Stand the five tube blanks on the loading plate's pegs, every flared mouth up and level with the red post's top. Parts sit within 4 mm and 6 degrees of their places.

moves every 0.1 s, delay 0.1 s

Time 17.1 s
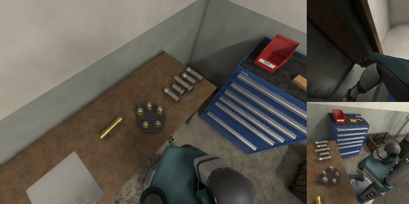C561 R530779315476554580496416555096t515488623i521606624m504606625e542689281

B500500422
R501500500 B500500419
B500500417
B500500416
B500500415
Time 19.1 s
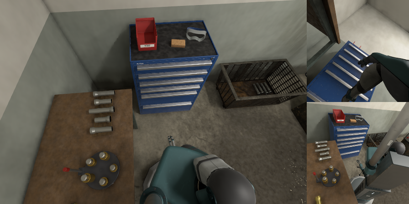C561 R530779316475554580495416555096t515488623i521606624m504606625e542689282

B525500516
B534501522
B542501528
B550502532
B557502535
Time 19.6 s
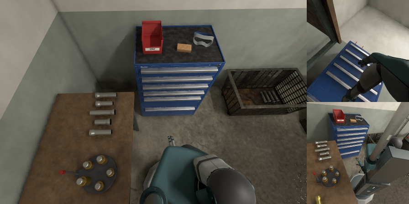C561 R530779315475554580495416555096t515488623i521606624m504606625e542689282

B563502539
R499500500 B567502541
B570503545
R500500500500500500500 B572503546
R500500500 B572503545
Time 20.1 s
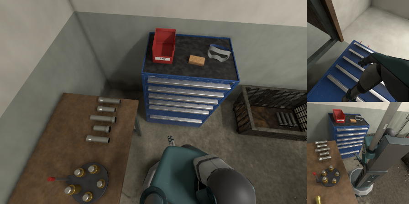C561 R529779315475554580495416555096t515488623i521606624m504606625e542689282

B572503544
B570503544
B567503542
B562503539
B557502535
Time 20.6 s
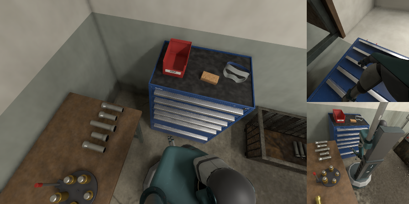C561 R529779315475554580495416555096t515488623i521606624m504606625e542689281

B550502530
B542501526
B534501521
B525501515
B516501510
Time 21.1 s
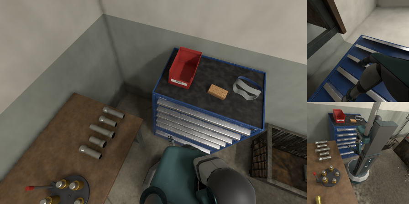C561 R529779315475554580495417555096t515488623i521606624m504606625e542689281

hold
B501500505
B500500513
B500500525
B500500534
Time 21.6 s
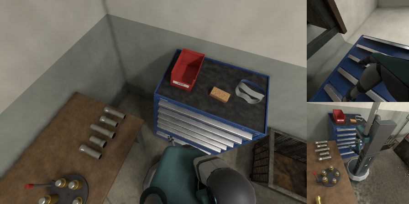C561 R529779315475554580495416555096t515488623i521606624m504606625e542689281

B500501542
B500501550
B500501557
B500501564
B500501569
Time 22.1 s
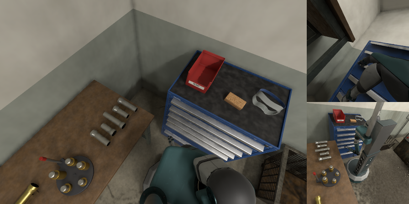C561 R530779315475554580495416555096t515488623i521606624m504606625e542689281

R499500500 B499501575
B499501579
B500501583
R500500500500500500500 B500501584
R500500500 B500501584
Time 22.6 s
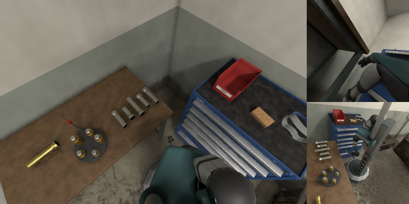C561 R529779315475554580495416555096t515488623i521606624m504606625e542689281

B499501585
B499501584
B499501582
B500501578
B500501574
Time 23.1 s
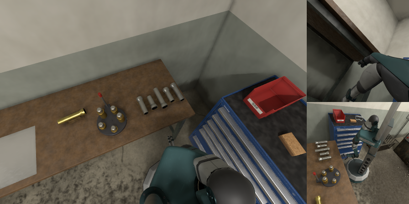C561 R529779315475554580495416555096t515488623i521606624m504606625e542689281

B499501568
B499501562
B499501555
B499501547
R501500500 B499501539
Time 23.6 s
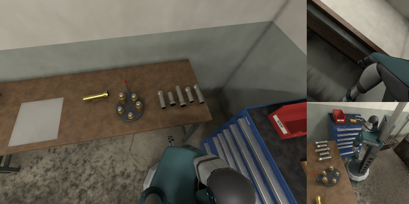C561 R529779315475554580495416555096t515488623i521606624m504606625e542689281

B499501530
B499501521
B500501511
hold
hold
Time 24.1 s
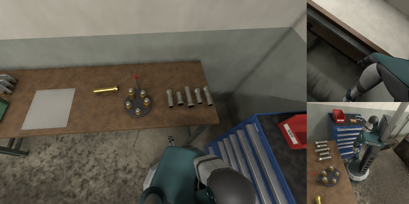C561 R530779315475554580495416555096t515488623i521606624m504606625e542689281

hold
hold
hold
B500500500
Ri499500500m500493500
Ri497500500m500467494
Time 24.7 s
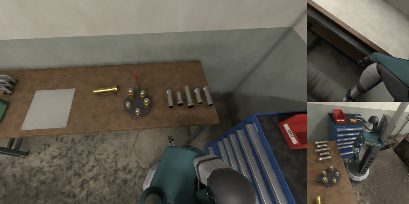C561 R529779315475554580495416555096t515488623i521606624m504606625e542689281

Ri495500500m501444473
Ri495500500m502448456
Rm502470460
Rm501491476
Rm500497491
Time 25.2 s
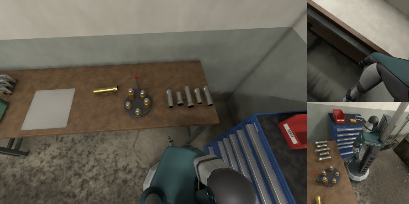C561 R529779315475554580495416555072t515488623i515605624m506544582e542689281

Rm500499494
Rm500500496
Rt500501500i500499500
R500501500498500499500
R501501501496500497500t500504501i500495501
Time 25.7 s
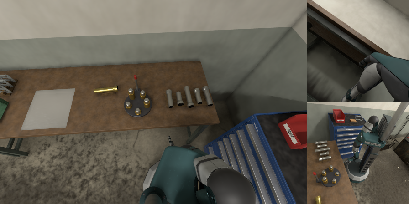C561 R529779315475554580495417555071t515488623i515605624m506544574e542688282

R501502501493500493500t500504501
R501504502490500490500t500509501i500492501
R501505502487499488500t500509502i500491502
R502505503486499486500t500504500i500494500
R502505503485498486500t500504500i500494500
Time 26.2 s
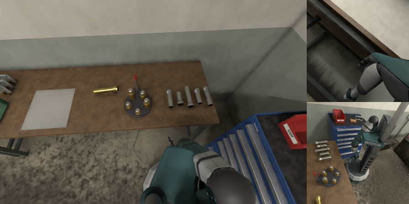C561 R530781315485570570482429568057t515498625i515595626m506544574e539681294

R502506502484498486500t500507499i500493499
R502506501484497486500t500510500i500495500
R503505501484496486500t500510500i500494500
R503500497484495487500t500505500i500495500
R504494492484495487500t500503500
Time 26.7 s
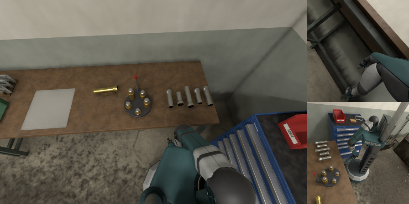C561 R532785315503588547463457583042t515508625i516586625m506544574e536669308

R506489485484494488500t500503500i500495500
R507485481484494488500t500510500i500489500m500500497
R508483478484493488500t500501500i500497500m501500500
R508482478484492488500i500503500m500500501
R508481478484492489500
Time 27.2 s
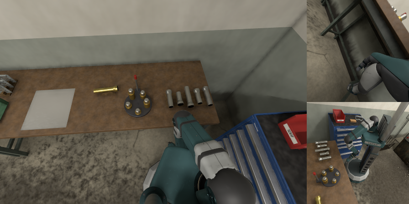C561 R536778305520596522448491585031t515514625i515577625m506544573e533653319

R508480479484492490500
R507478482484491490500
R506474488485490490500
R504465500487488491500
R502456511489487491500
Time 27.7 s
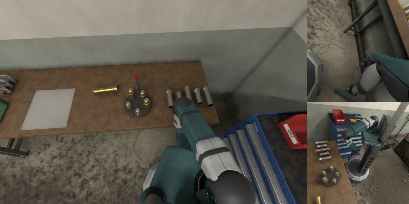C561 R541766295536593501436524573037t515511625i515583625m506544575e531633326

R500448519491485492500
R499443521492484492500
R501440517493483492500
R503439510493483493500
R503441510493483493500
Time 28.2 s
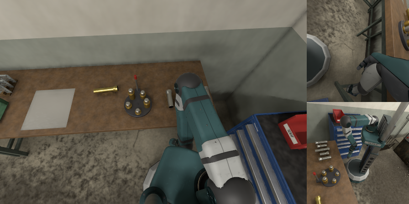C561 R541737303549587500423544547037t515511625i515583625m506544575e531593327

R501444514494483494500
R500449523495483495500
R500453533497483495500
R498457541498484496500
R494460546499485497500
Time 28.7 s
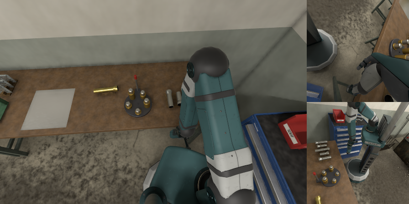C561 R541709314556582510418554518037t515511625i515583625m506544575e535560312

R492468551499488497500
R491476554499490498500
R489486558500493499500
R487492561500495499500
R486495563500496499500
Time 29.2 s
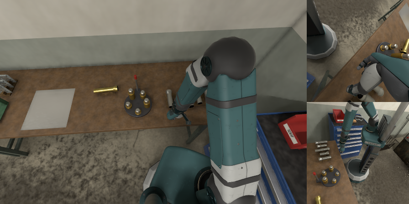C561 R536696342557580519418558502037t515511625i515583625m506544575e536554308

R487494563501496499500
R487495562501495500500
R487495561501495499500
R487496559501496500500
R488496555501496500500
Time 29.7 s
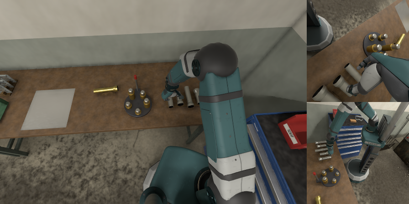C561 R528693375556579524419559495037t515511625i515583625m506544575e534566316

R491497544501497500500
R495498531501498500500
R497499517
R499499507501499500500
R500500502
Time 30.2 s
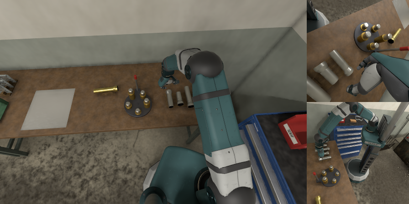C561 R525692392556579526420559493037t515511625i515583625m506544575e533574321

hold
R500500500
hold
hold
R499504501
R498511501
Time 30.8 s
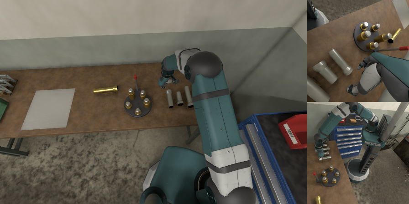C561 R525693393556579527420559493037t515511625i515583625m506544575e533574321

R497520502
R496527502500499500500
R496531502
R497532502
R499530502
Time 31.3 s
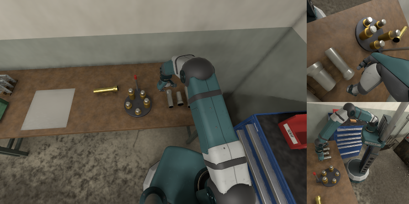C561 R523707394555579527420559492037t515511625i515583625m506544575e531585325

R501526501
R505521500501501500500
R507517501t500505500i500495500
R506512501500501500500
R504507501t500505500i500495500
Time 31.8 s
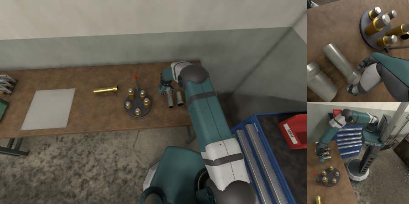C561 R525717395556579527420559493033t515514625i515579625m506544575e532594327

R503503501t500504500i500495500
Rt500504500i500495500
hold
Rt500501500i500498500
Rt500506499i500493499m500500498
Rt501512498i501488498m500500497
Rt501514497i502486497
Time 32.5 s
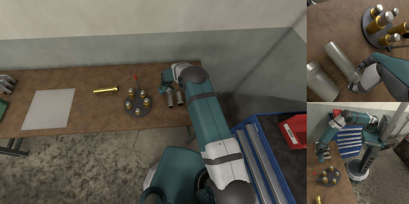C561 R526718395556579527420559493026t515518624i515575625m506544573e532595328

Rt501515497i502484497m500500497
R500499500m500500497
R499497500m500500497
R497494499m501500497
R492488496500498500500
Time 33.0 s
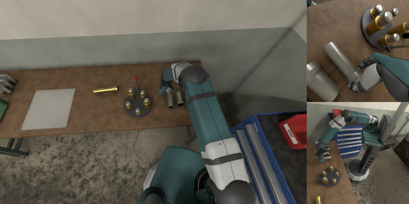C561 R525717395556579526420559493025t516519624i516575625m506544569e532594327

R487481493500497500500m500500497
R482474488500496500500
R480469483500495500500m500500497
R479468476500495500500
R480469470500496500500
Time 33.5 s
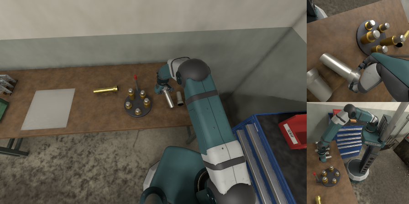C561 R516704387553579531420559487025t516519624i516574625m506544565e527579322

R484466470501499501500m500501498
R489463474501502502500
R494458480502506503500
R497457485503510504500
R497460490504513505500
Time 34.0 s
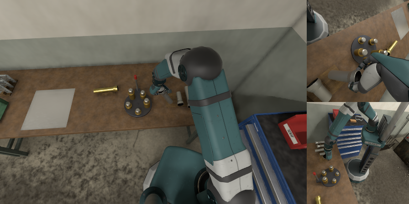C561 R511684375552579532417556495025t516520624i516574625m507545563e527559309

R496467495504514505500
R494476501504514506500
R493484504504514506500
R493488504504515507500
R493488504504515508500t499513498
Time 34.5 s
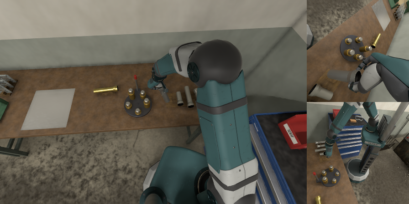C561 R507673375550583524414546521025t516520624i516574625m507545563e529551302

R493488504504515508500
R493489504504514508500
R493489504504514508500
R493489504504514509500
R492487504504515510500
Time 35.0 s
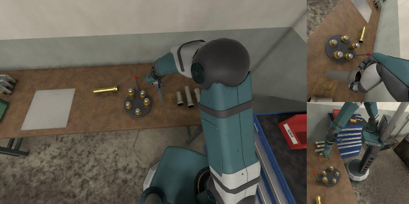C561 R503668376542589518417530546025t515519624i516574625m507545563e529548299

R492486504504515510500
R493487503503515511500
R493487503503514511500
R493487504503514511500
R493488504503513511500
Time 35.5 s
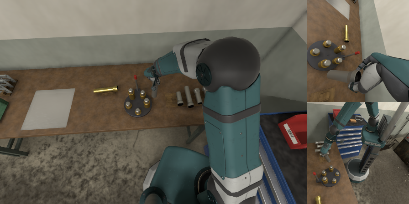C561 R499661378528595514428511569025t515519624i516574625m507545563e530545296

R495491503503511510500
R497492502502508508500
R498494501501505505500
R499496500501503503500
R499498500
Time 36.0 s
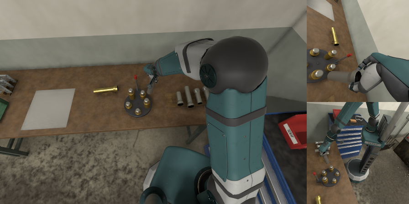C561 R496658380518597514437500578025t515519624i516573625m507545563e531543294

hold
hold
hold
R499501500501500500500
R498502500502498500500
R497505500504496499500
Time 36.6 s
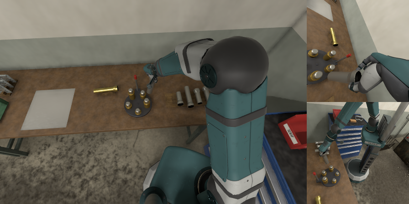C561 R496658380518597515437499578025t515519624i516573625m507545563e531544294

R495507500507495499500t502514497
R492510500509493499500
R490512500511491498500
R489514500513491498500
R489514500513491498500
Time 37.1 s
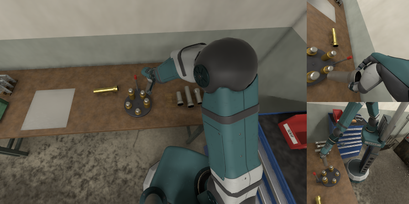C561 R492663381518593532428490569025t516519624i516573625m507545563e528547297

R490514500513491497500
R490513500512492497500
R492512500511494498500
R494509500509495499500
R496505500506497499500
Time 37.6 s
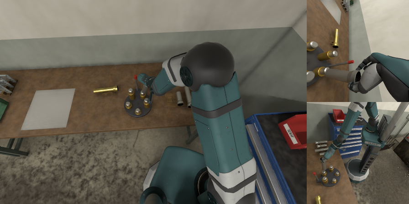C561 R488670382516583553419480555025t516519624i516573625m507545563e523553302

R497503499
R498500499501499500500
hold
R500499500
hold
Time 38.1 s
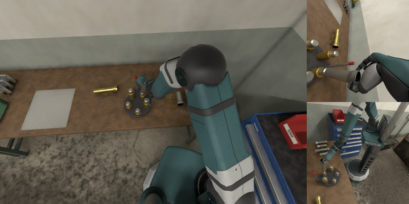C561 R486671382515581557418479553025t516519624i516573625m507545563e523554303

hold
hold
R501499499
hold
hold
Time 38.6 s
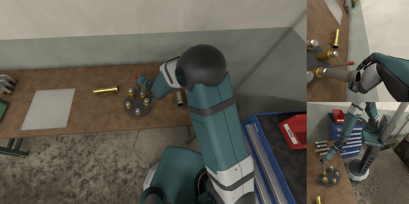C561 R487671382515581556418479553025t516519624i516573625m507545563e523554303

hold
R500501500
R501503500
R502506500
R502507501
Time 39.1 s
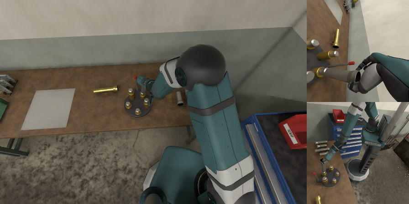C561 R487672382515581556418479553025t516519624i516573625m507545563e522555304

R500506502
R497504503
R495503503500499499500
R493503503499498498500
R490503504497496494500
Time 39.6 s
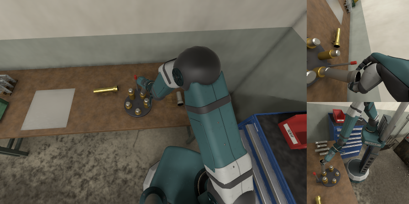C561 R486675383516581556417480552025t516519624i516573625m507545563e521558305

R487503504494494490500
R485504504493492489500
R485506503494492489500
R489510502496494492500
R494512501498496495500
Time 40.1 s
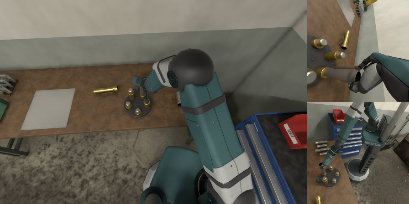C561 R479679385523583551410499543025t516519624i516573625m507545563e518561306

R498509500
R499504499
R500501499500500500500
hold
hold
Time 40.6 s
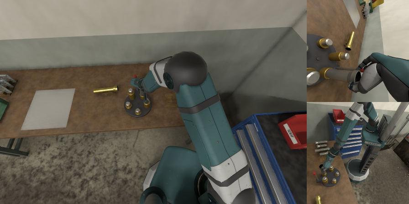C561 R478682386525583550409503540025t516519624i516573625m507545563e517562307

R500500500
hold
Rt500507499i501493499
R500498500t500501500i500500501
R500492501t500498500i500502500
R500482501t500496500i500504500
R504475499499500499500t500492500i500507499m500499503
R512474497498499496500t499493500m500499506
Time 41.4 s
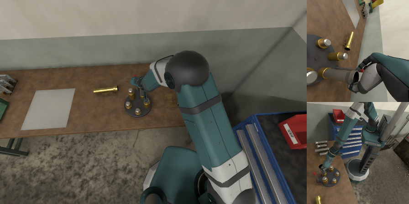C561 R478677386525583550409503540029t516517624i516577625m507545563e518558304

R522480496497497492500
R532489494495495488500i499501500m500500506
R540499492493494486500m500500506
R545508491492494485500
R547516492491494485500
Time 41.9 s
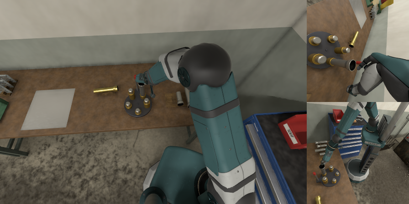C561 R493671383536581546408523533037t515511624i515582625m507543572e525552302

R548524493491493486500t500501500m500500501
R549529492490493487500
R548530490489493488500m500500501
R548529490489493489500
R548529490489493490500
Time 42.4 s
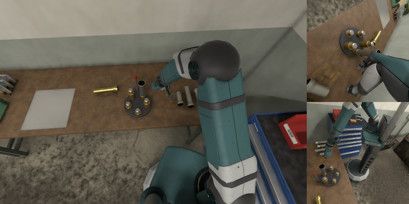C561 R518684377550578538414548515037t515511624i515582625m506543574e532557309

R547528491488493492500
R545527491488494493500
R539523492490495495500
R529517495493496497500
R518510497496498498500
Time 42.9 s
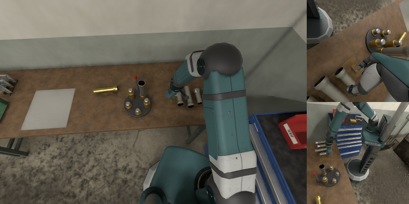C561 R540698373556577529420560495037t515511624i515582625m506544574e540565317

R509504499498500499500
R504501500
hold
hold
R500500500
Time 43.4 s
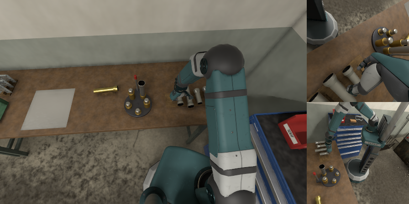C561 R544700372557577528421561493037t515511624i515582625m506544574e542566317

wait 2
R499505500
R499511500
R497519500500499500500
R496525500
R498527500
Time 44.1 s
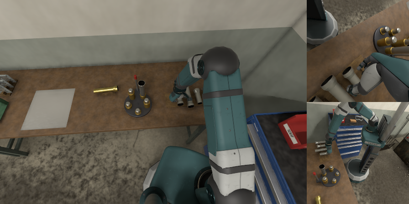C561 R543707372557577528421561492037t515511624i515582625m506544574e541571321

R502525501
R505521501500501500500
R507516500500502500500t500505500i500495500
R506511500
R505507500i500495500
